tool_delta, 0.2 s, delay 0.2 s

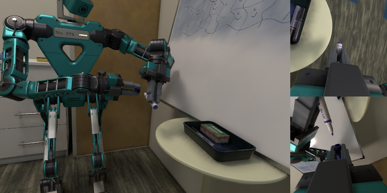R -26 130 681, 92 10 38, -20 96 22, 18. L 38 140 568, -5 86 -51, -90 -26 -36, 15. Camera 891, 2 23 97, 100 -7 0

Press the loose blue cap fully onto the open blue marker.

R513499502502499498483 L493505513497494487485
